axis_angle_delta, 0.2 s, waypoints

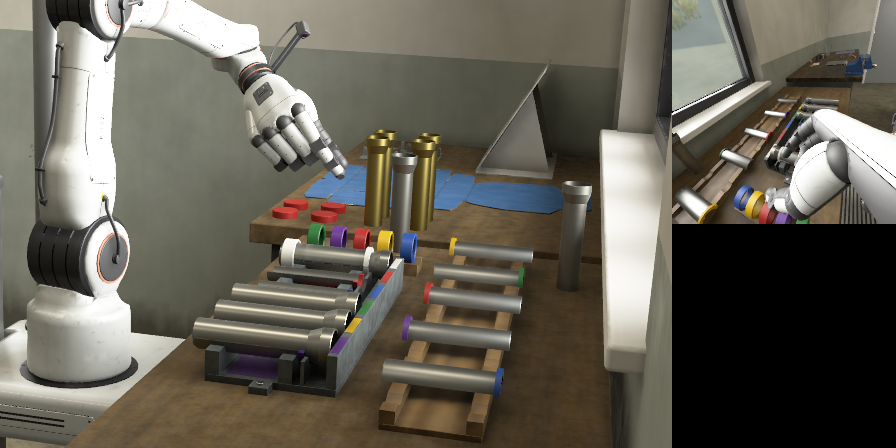R 364 323 172, 68 11 -73, 17 -99 1, 37, tips 21 26 177, 21 106 178, 9 62 106, -14 57 93, -30 56 84. Camera 750 -1450 495, -20 95 -23, 97 22 5

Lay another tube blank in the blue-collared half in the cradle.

position: -0.5 4.3 -0.1; rotation: 0.21 -0.83 0.51 3.9; gripper: 3.7; thumb: 0.0 0.0 0.0; index: 0.0 0.0 0.0; middle: 0.0 0.0 0.0; ring: 0.0 0.0 -0.1; little: 0.0 0.0 0.0
